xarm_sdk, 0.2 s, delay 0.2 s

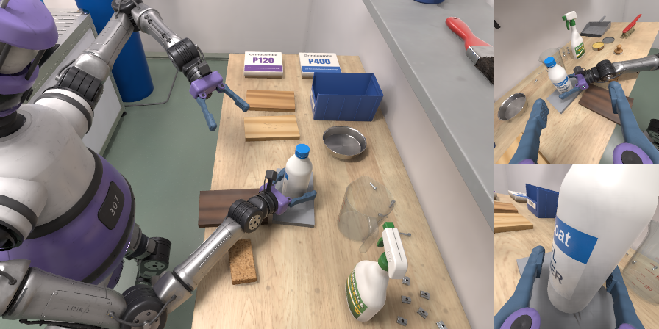R 665 123 63, 71 67 -19, 69 -73 0, 100. L 465 196 256, 62 -62 -49, -71 -71 0, 100. Camera 532 -440 779, -2 66 -75, 100 3 0
right.set_servo_cartesian([664.6, 122.6, 63.2, 179.5, -78.8, 43.7])
right.set_gripper_position(846)
left.set_servo_cartesian([464.7, 196.0, 255.5, 179.5, -60.9, -44.6])
left.set_gripper_position(850)

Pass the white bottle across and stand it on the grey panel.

right.set_servo_cartesian([653.0, 110.8, 69.1, 180.3, -78.6, 42.7])
right.set_gripper_position(850)
left.set_servo_cartesian([464.7, 196.0, 255.6, 179.5, -60.9, -44.6])
